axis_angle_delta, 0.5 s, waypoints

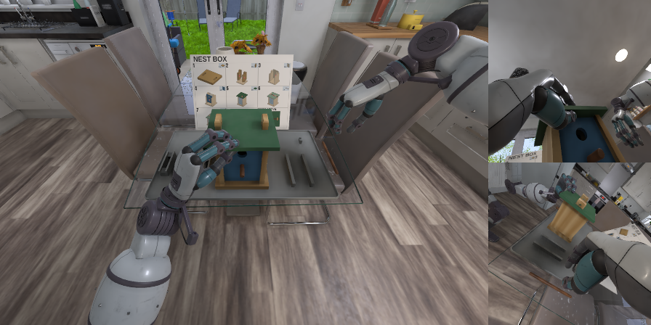R 735 -326 139, 4 3 -100, -1 100 3, 22, tips 22 36 153, 30 79 155, 6 79 154. L 580 35 191, 64 -76 9, 7 -5 -100, 6, tips 22 -44 152, 31 -70 155, 6 -70 154. Base. Head 0 46. Camera 259 0 469, 70 0 -72, 0 -100 0

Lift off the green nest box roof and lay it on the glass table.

right position: 0.0 0.0 0.0; rotation: 0.41 0.63 -0.66 0.2; gripper: 2.2; thumb: 0.0 0.0 0.0; index: 0.0 0.1 0.0; middle: 0.0 0.1 0.1
left position: 0.1 0.0 1.6; rotation: -0.50 -0.86 0.02 7.1; gripper: 0.0; thumb: 0.2 -2.3 -0.9; index: -0.2 1.8 -0.7; middle: 0.0 0.8 -0.4
base: 0.0 0.0 0.0
